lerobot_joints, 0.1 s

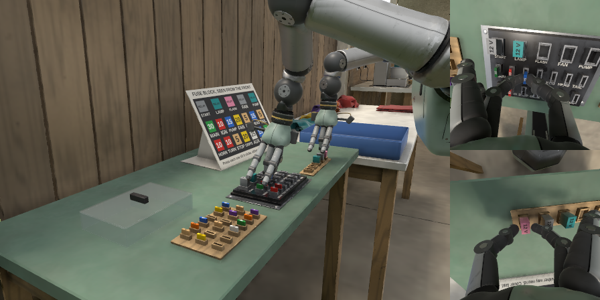R joints 128 74 -132 133 -74 7 66, 376 -325 44, 2 12 -99, 17 98 12, 20, tips 0 -20 145, 23 98 133, 0 18 146, -23 98 133. L joints 115 10 -117 110 -68 7 -92, 487 43 56, 17 9 -98, -15 -98 -12, 0, tips 0 9 144, 23 -88 141, 0 -7 146, -23 -84 143. Torso joints 680. Base. Camera 262 951 373, 36 -90 -26, -93 -37 -1
{"right_j1.pos": 128.1, "right_j2.pos": 74.3, "right_j3.pos": -131.6, "right_j4.pos": 133.1, "right_j5.pos": -73.7, "right_j6.pos": 6.7, "right_j7.pos": 66.0, "right_grip.pos": 16, "right_thumb_x.pos": 0.0, "right_thumb_y.pos": -19.8, "right_thumb_z.pos": 144.8, "right_index_x.pos": 23.0, "right_index_y.pos": 98.0, "right_index_z.pos": 133.2, "right_middle_x.pos": 0.0, "right_middle_y.pos": 18.3, "right_middle_z.pos": 146.5, "right_ring_x.pos": -23.0, "right_ring_y.pos": 98.0, "right_ring_z.pos": 133.2, "left_j1.pos": 115.4, "left_j2.pos": 10.1, "left_j3.pos": -116.7, "left_j4.pos": 110.1, "left_j5.pos": -67.9, "left_j6.pos": 7.1, "left_j7.pos": -92.4, "left_grip.pos": 0, "left_thumb_x.pos": 0.0, "left_thumb_y.pos": 9.2, "left_thumb_z.pos": 144.0, "left_index_x.pos": 23.0, "left_index_y.pos": -87.7, "left_index_z.pos": 140.8, "left_middle_x.pos": 0.0, "left_middle_y.pos": -6.7, "left_middle_z.pos": 146.1, "left_ring_x.pos": -23.0, "left_ring_y.pos": -83.9, "left_ring_z.pos": 143.1, "t1.pos": 680.2, "forward.pos": 0.0, "left.pos": 0.0, "turn_left.pos": 0.0}

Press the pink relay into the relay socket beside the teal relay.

{"right_j1.pos": 128.0, "right_j2.pos": 74.2, "right_j3.pos": -131.6, "right_j4.pos": 133.1, "right_j5.pos": -73.7, "right_j6.pos": 6.7, "right_j7.pos": 66.1, "right_grip.pos": 16, "right_thumb_x.pos": 0.0, "right_thumb_y.pos": -19.1, "right_thumb_z.pos": 145.0, "right_index_x.pos": 23.0, "right_index_y.pos": 103.9, "right_index_z.pos": 127.2, "right_middle_x.pos": 0.0, "right_middle_y.pos": 17.6, "right_middle_z.pos": 146.7, "right_ring_x.pos": -23.0, "right_ring_y.pos": 102.7, "right_ring_z.pos": 128.6, "left_j1.pos": 115.4, "left_j2.pos": 10.1, "left_j3.pos": -116.7, "left_j4.pos": 110.1, "left_j5.pos": -67.9, "left_j6.pos": 7.1, "left_j7.pos": -92.4, "left_grip.pos": 0, "left_thumb_x.pos": 0.0, "left_thumb_y.pos": -12.2, "left_thumb_z.pos": 131.8, "left_index_x.pos": 23.0, "left_index_y.pos": -87.5, "left_index_z.pos": 140.9, "left_middle_x.pos": 0.0, "left_middle_y.pos": 26.0, "left_middle_z.pos": 124.5, "left_ring_x.pos": -23.0, "left_ring_y.pos": -89.7, "left_ring_z.pos": 139.2, "t1.pos": 680.2, "forward.pos": 0.0, "left.pos": 0.0, "turn_left.pos": 0.0}
